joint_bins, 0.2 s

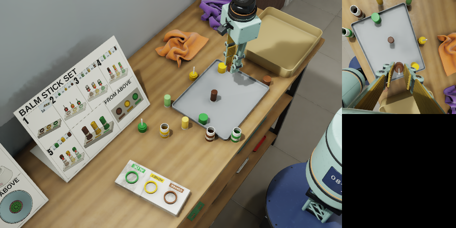R joints 82 18 128 -3 34 -51, 97 -539 131, -3 -1 -100, -48 -88 2, 31. Torso joints 60. Camera 1027 -110 1194, -47 -35 -81, -61 79 1

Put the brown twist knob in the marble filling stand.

110 127 128 127 128 164 0 128
